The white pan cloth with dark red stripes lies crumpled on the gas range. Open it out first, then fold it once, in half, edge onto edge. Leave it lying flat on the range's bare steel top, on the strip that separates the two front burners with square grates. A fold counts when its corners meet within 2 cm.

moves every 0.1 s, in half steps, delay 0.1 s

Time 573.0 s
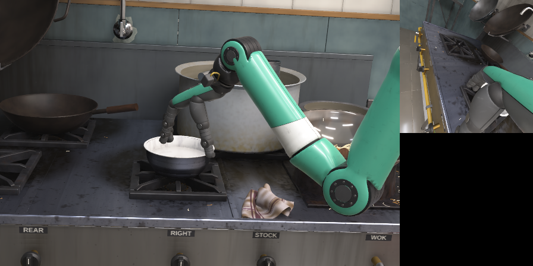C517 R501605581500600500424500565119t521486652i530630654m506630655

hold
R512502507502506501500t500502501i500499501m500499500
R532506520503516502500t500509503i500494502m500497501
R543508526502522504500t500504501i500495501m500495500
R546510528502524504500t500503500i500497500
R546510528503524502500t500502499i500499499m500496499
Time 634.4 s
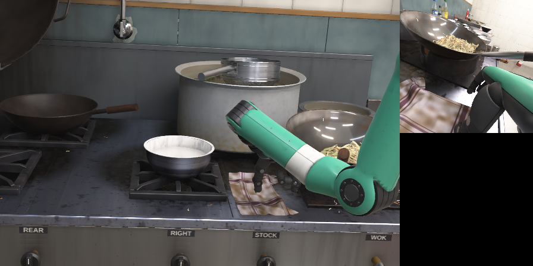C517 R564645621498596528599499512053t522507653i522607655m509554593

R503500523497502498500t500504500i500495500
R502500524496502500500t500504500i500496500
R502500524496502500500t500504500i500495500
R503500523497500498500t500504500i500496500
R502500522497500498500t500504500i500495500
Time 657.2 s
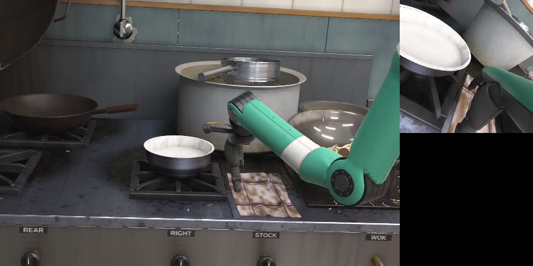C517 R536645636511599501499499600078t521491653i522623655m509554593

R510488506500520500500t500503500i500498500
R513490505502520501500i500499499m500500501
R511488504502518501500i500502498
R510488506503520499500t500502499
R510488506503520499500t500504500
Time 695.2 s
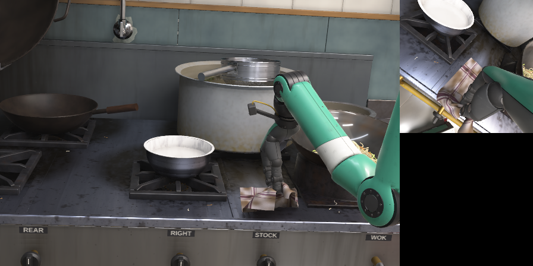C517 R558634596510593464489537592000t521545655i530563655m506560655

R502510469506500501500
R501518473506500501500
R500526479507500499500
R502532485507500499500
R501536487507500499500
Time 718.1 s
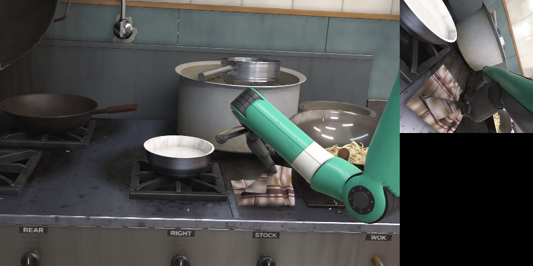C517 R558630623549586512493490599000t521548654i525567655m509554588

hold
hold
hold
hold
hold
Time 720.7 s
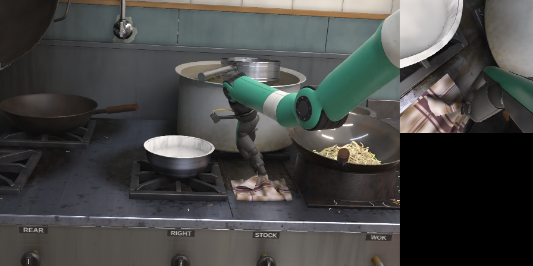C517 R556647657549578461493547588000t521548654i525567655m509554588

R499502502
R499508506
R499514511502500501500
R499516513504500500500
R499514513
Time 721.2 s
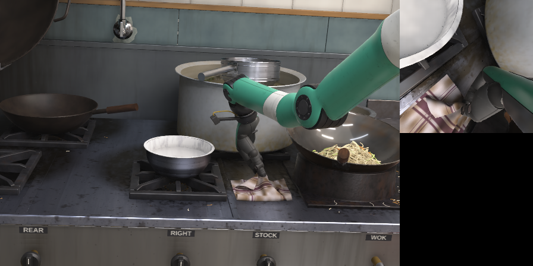C517 R556649659548579462493547588000t521548654i525567655m509554588

R498510508
hold
hold
hold
R501498503508500502500
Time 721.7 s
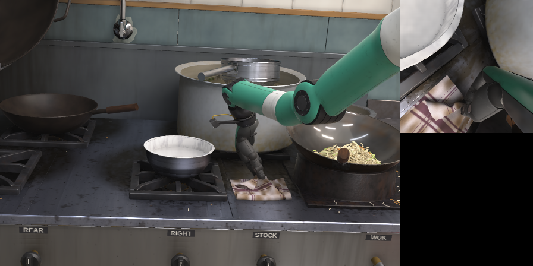C517 R556651661548579463493545589000t521548654i525567655m509554588

R501498503517500503500t501504499i500496499m500500501
R502500501520500502500t500498500i499503500m500500503
R501500503521498500500t501500500i499502500m500500505
R500500504521498500500t501494499i499509499
R499500502518498501500t501499500i500503500
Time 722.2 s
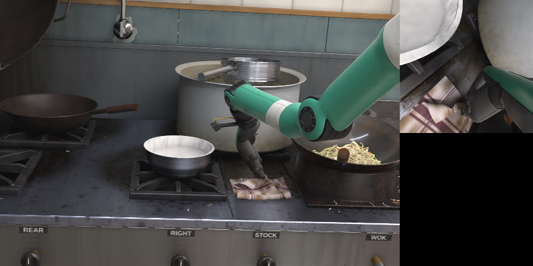C517 R556651662547585475492532594000t521547654i524568655m509554591

R501500503518498501500t500494500i499506500
R500498504519498499500t500494500i499506500
R498494503512498500500
R500486504t500499500i500501500
R501482503t500497500i500502500
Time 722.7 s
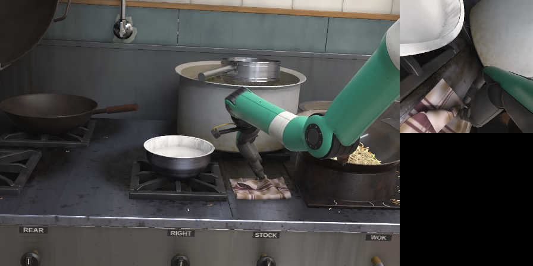C517 R555650664547588490490517598006t521539653i523577655m509554593

R497480501i500502500
R497478498t500495500i499505500
R498478496t500498500i500502500
R497480494t500495500i499505500
R497480494t500498500i500502500
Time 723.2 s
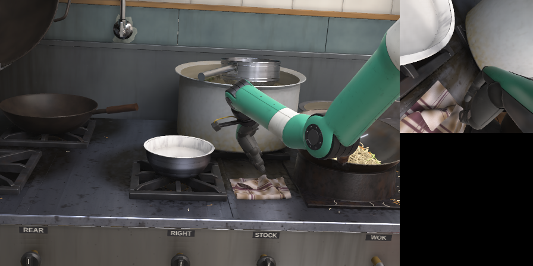C517 R555645664547588490490517598012t521535653i523581655m509554593

R498480495t500495500i499505500
R498480495t500496500
hold
hold
R500500500i500501500
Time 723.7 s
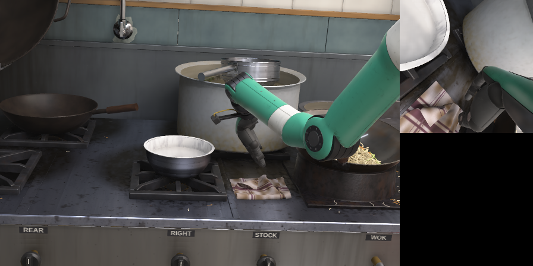C517 R554640662547588490490516598021t521530653i522586655m509554593

hold
R500500496t500501500i500499500
R503504479507488499500
R506508462513472498500t500503500i500497500
R509512452514468499500t501504499i501495499m500500499
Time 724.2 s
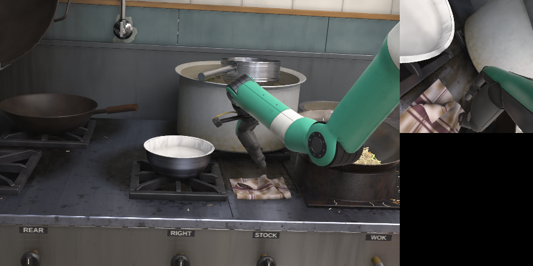C517 R555640659548588496483513598020t521530653i522586655m509554593

R507512451514468499500t500502500i500497500m499500500
R509510452514466499500t500503499i500496499
R509510452514466499500t501508498i501492498m500500497
R509512452513468501500t500503500i500499500m501500500
R510512453513468501500t500502500i500497500m500500499
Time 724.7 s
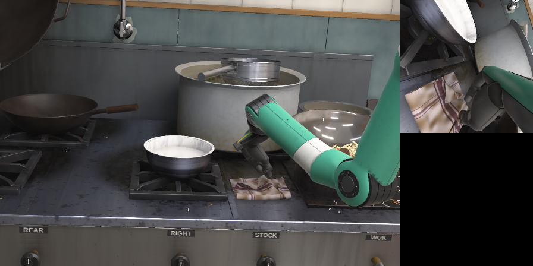C517 R557643647545586524453500588009t522537652i524578653m508554591

R512514454512468502500t499496501i499503501m500500502
R509516459512470502500t500499500i500500501
R506528473508480502500t500509498i501492498m500500498
R503538486503492502500t500501501i500499500m500500501
R502534497t500502500i500497499m499500500
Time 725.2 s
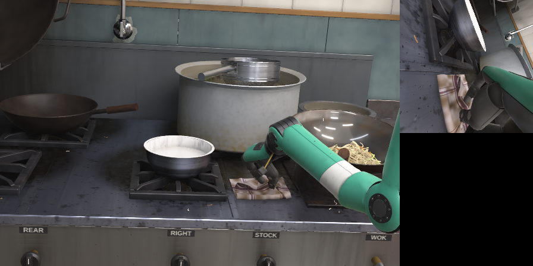C517 R558648638535584542433491574004t522540652i524575654m509554591

R501522498t500503499i500496499m500500499
R499510502500498500500t500503499i500497499m500500499
R495504504498498499500t500497501i499504501
R494500506t499490502i498512502m500500502
R495500504498500499500t500493501i499509501
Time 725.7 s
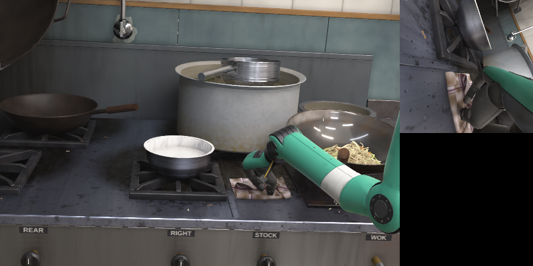C517 R558653638535584542432491573005t521540652i524576654m508554591

R496502502t501489501i499509500
R495502504498498499500t501494501i500502500
R495500504t502489500i499506500
R497502505498500499500t502492500i499502500
R497502505498500499500t502488500i499507500
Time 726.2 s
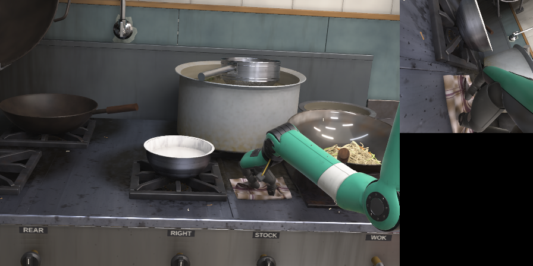C517 R556653639536584542432493573022t520528653i523587655m508554593

R497502505498500499500t502492500i499503500
R496502502498500499500t502489500i499507500
R496502502t502493500i499503500
R495500504498498499500t503490500i500507500
R497502505t503494501i500504500
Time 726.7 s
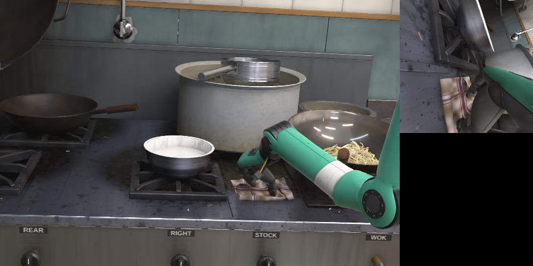C517 R555653640537584540431495573037t521517653i521594655m508554593

R497502505t503492500i500506500
R495502504500500500500t502495500
R495502504t502493500i500506500
R495502504498500499500t502496500i500504500
R495502504t502494500i500506500
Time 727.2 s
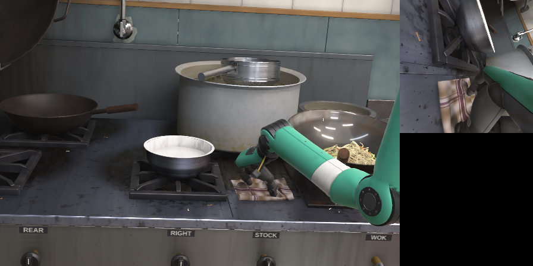C517 R554653642537584540431496572050t522508653i521602655m508554593

R497502505
R497500505t502494500i500505500
R495500504500500500500t502496500
R494502506t502495500i500505500
R494500506
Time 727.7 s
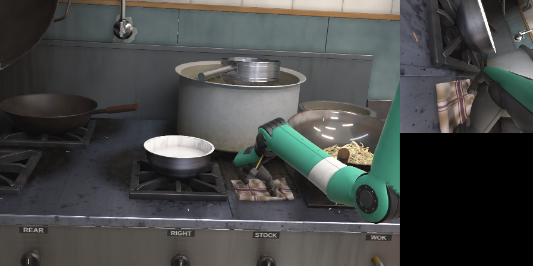C517 R553653643538584539431498572060t522501653i521609655m508554593

R495500504t501496500i500505500
R497500505i500504500
R496500507500500500500t500496500i500505500
R494500506
R495500504t500496500i500505500
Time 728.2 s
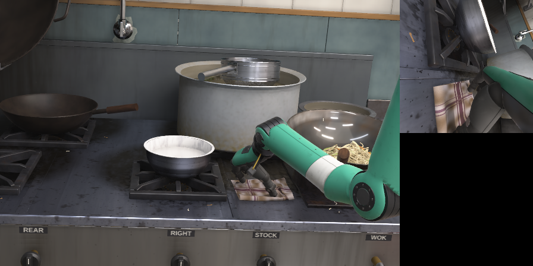C517 R552653645538584539431498572071t522495653i521616655m508554593

R495500504
R494500506t500497500i500505500
R494500506t500499501
R497500505500500500500t501499500i500504499
R497500505t501501500
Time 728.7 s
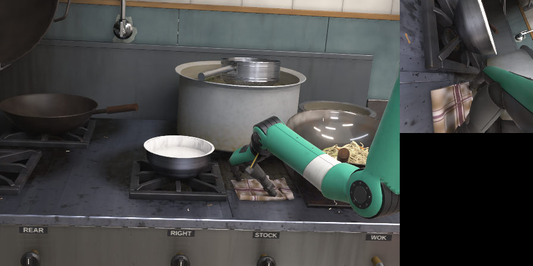C517 R550653646538584539431498572080t521489653i521624655m508554593

Rt501502500
R499498502
R500496500
R500492500t500501501
R499478497t499499500
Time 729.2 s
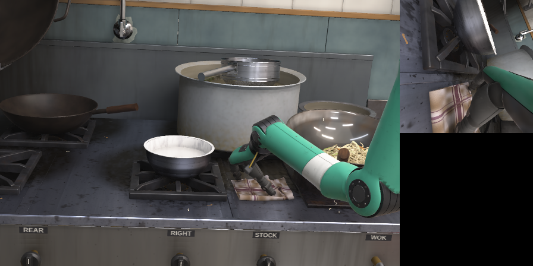C517 R550653647538584539431498572077t522491653i521622655m508554593

R500460496
R501452494
R501456494
R499474497
hold
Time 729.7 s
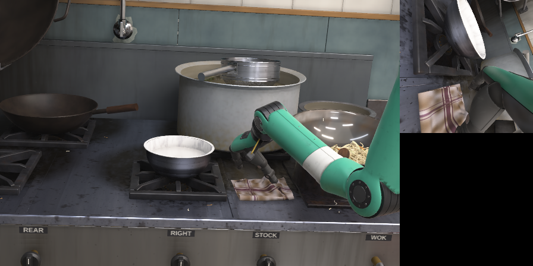C517 R550642645538584539431498572078t521490653i521622655m508554593

R500500500
hold
R502500497499500497500
R518500480495502493500
R532500463493502489500
R535506462493502489500
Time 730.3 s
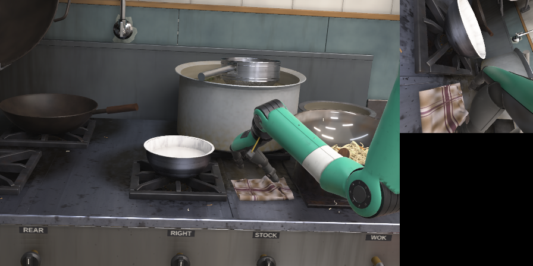C517 R552642643540584537431501573078t521490653i521622655m508554593

R529516468493502492500
R520528481
R509536492
R500534500
R493526508
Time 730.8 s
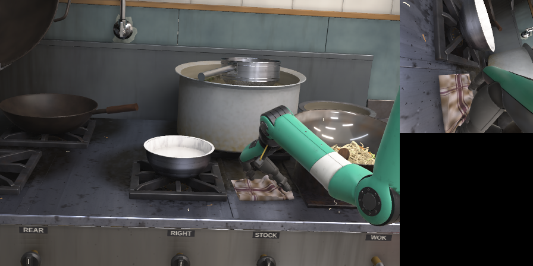C517 R559648636546583533432508573078t521490653i521622655m508554593

R484514516
R478504522
R477500524
R477500524
R476500526
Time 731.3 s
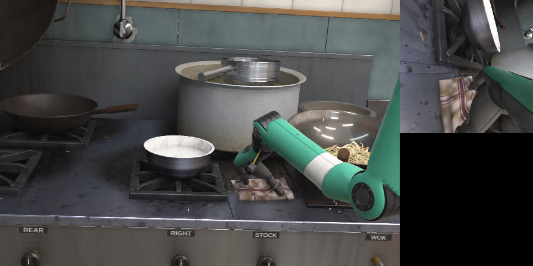C517 R554652641546583533432508573078t521490653i521622655m508554593

R477502524
R483502518
R488502514
R491502508i500504499
R492502507
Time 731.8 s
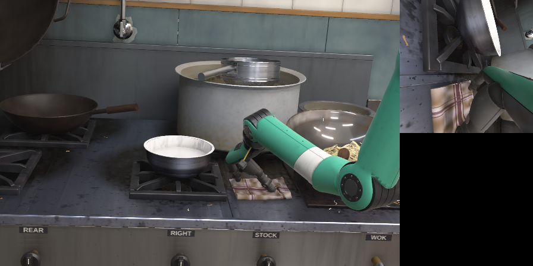C517 R549652647546583533432508573078t521490653i521622655m508554593

R495502504i501505499
R499502502
hold
hold
hold
R500498500
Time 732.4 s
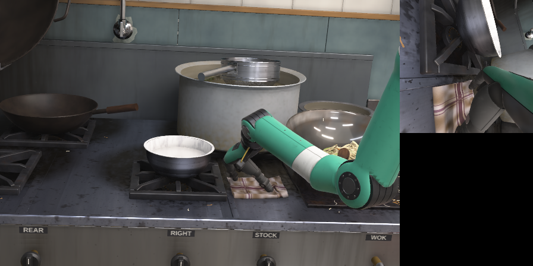C517 R548652648545583533432508573080t521490653i521626654m508554593

hold
R500494500
R502478497
R506462494500502500500t500501500i500499500
R506466494499508502500
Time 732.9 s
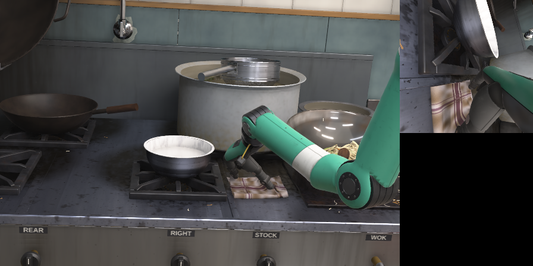C517 R548649647546583533432508573080t521490653i522626654m508554593

R504476493497516505500t500504500i500498500
R503484490498522508500t500505501i499500500m500500499
R503490490499526511500t500509502i500496501m500500497
R505494491499526511500t500503500i500501498m501500500
R505494491500526509500t500506501i500498501m500500499
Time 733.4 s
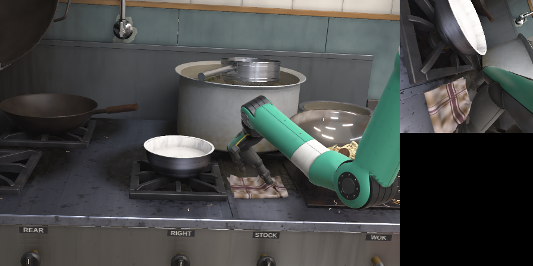C517 R550644644544587523447504584068t522498654i522618656m508554591

R504494489501528510500t500498499i500505498m500500502
R504492489501528510500t500502499i500499499
R504492489501528510500
R503494490501526510500i500496500
R503498495502514505500t500506501i500494501m500500499
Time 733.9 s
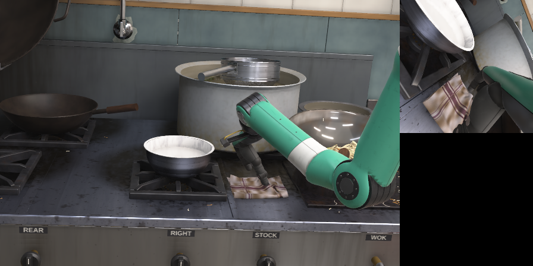C517 R551642641540591513471499596065t522500653i522617655m509554593

Rt500501500i500498500m499500500
R500500500m499500500
R500500500500500500500m500500501
R500500500500504500500m501500500
R501498498500514504500
R501498498497526510500
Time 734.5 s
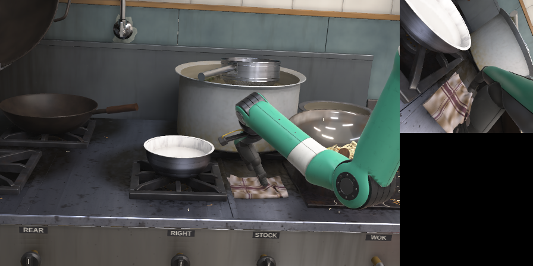C517 R551642640539591512476498597062t522502653i522614655m508554593

R500498500499532511500t500501500
R500498500500532512500i500499500
R501498498500532512500
R504498498499532511500t499501500
R501498498500532512500
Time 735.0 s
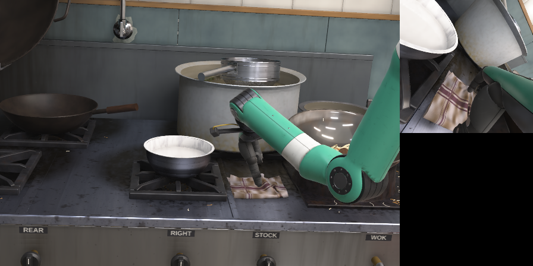C517 R551642639530595501505498600061t522502653i522614655m509554593

R501498498503532511500t500502500i500499500
R502498497503532511500t500501500
R502498497503532511500t500501500
R502500497504532509500t500501500i499498500
R501500498504532509500i499499500
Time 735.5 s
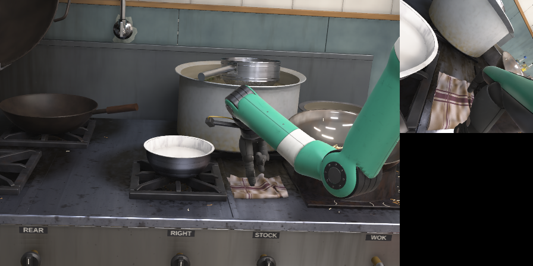C517 R551642638518598495536498593060t521504653i522613655m509554593

R501500498504532509500t500505500i500496500m500500499
R504502498506532510500t500502500i500498500m499500500
R503504495506532510500t500505500i500496500m500500499
R502502497507532508500t500501500i500499500m500500501
R501502498508532509500
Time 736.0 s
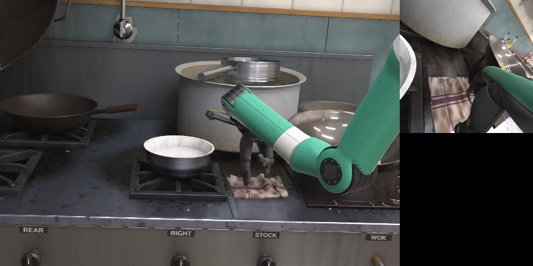C517 R551642637507600496563499577054t521507653i521609655m508554592

R502504497508532509500
R503504495509532508500
R503504495509532508500t500501500
R502504497509532508500i500499500
R502506497509530505500t500502500i500498500
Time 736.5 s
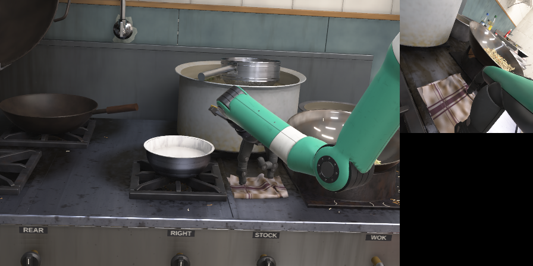C517 R551643637498600505584499554053t522508653i521608655m509554593

R502510497510528503500t500504500i500496500m500500499
R499516497508524502500t500501500i500499500
R499530497503514502500
R500538500
R500532500
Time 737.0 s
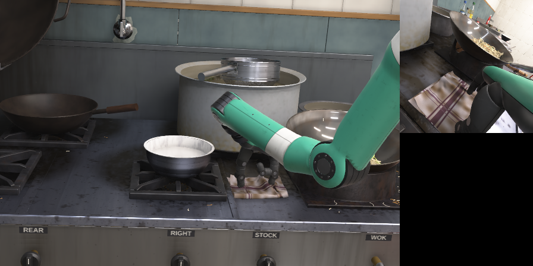C517 R551648636496599513595499532049t522511653i521606655m509554592

R499520497502500501500m500500501
R502510480
R504504465
R505502459
R505502459502500501500
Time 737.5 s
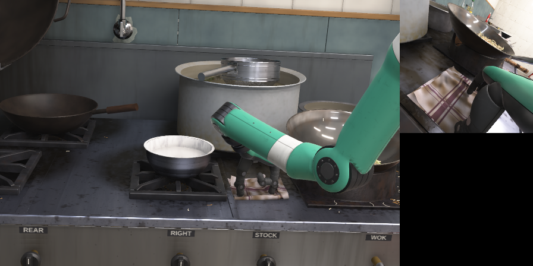C517 R552653633496599514595500532050t522510653i521606655m509554593

R503502458t499499500
R504502456t498499500
R503502458501500498500
R503502458
R506502457500500500500
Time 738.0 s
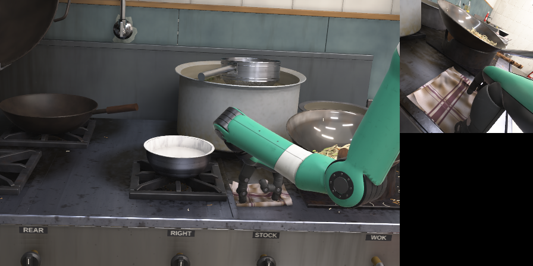C517 R552653621495599516595499532051t522510653i521606655m509554593

R506502457t499500501
R503502458500500500500
R504502461
R502502476i500499500
R500500491t500504499i500495500m500500498
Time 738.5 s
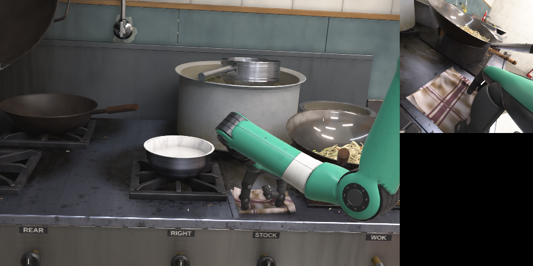C517 R553653610495598517595500532051t521509654i521606655m509554593

R501498498t501509499i501490500m500499496
R500496500501498498500t500513499i501486500
R499482511501490498500m500500496
R499470518500484500500t499496500i499506500m500501503
R499464522500480500500t500489500i499514500
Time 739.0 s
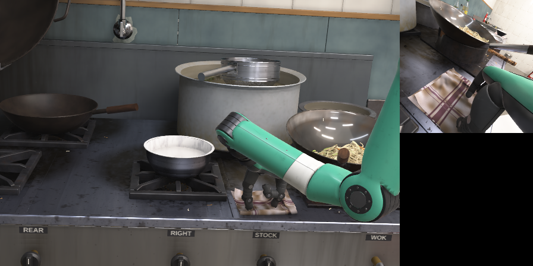C517 R553651610495598517594499535032t521521653i522593655m509554589

R499472518500484500500i499512500
R500488509500492500500t500494500
hold
hold
R500498521502514501500t500498500i500503500
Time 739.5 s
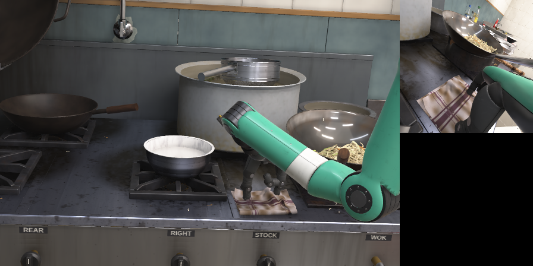C517 R553646613493599515589499545050t521510653i521606655m509555593

R500496541502528501500
R497496549502532501500t500495500i500505500
R498496547502532501500t500497500i500502500
R498496547503530499500t500494500i500505500
R499498546503530499500t500497500i500502500
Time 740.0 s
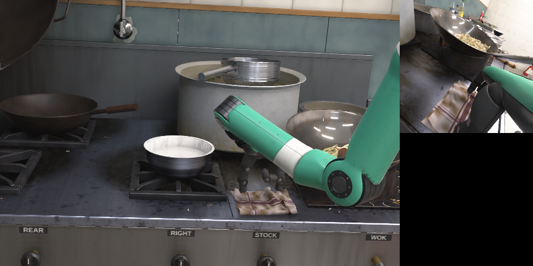C517 R553645623496598518597500523056t521506653i521610655m509555593

R500502541502528501500t500495500i500505500
R499510534502522501500
R498526520503514499500
R500538509
R501534503
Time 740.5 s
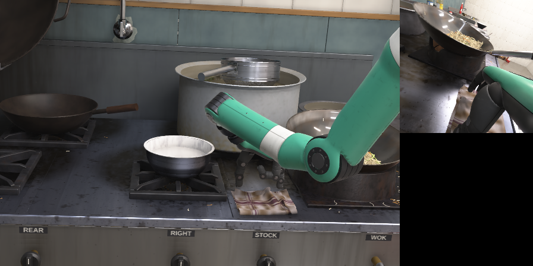C517 R553648633501598521600499500065t521500653i521616655m509555593

R500520500t500497500i500503500
R503510499499498502500
R504504500t500497500
R506502501500498500500t500495500i501504500
R506502501500496500500
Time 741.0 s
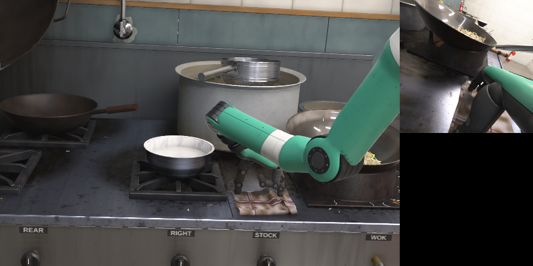C517 R554653634500598521600500501069t521497653i521618655m509555593

R506504501500496500500t500493499i501506499
R505502503i500505499
R505502503500496500500t500492498i500507498
R504502500i500505498
R503502499t500495498
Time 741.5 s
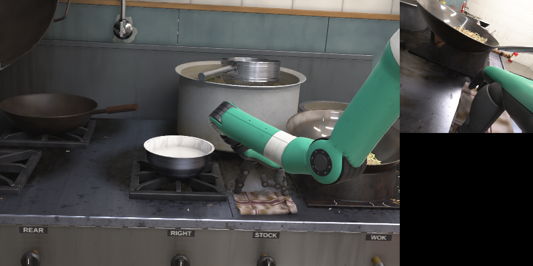C517 R555653635499598521600500504082t522489652i522627654m509555593

hold
Rt499500499
Rt500502500
Rt500504501i500505498
Rt500503502i499505498
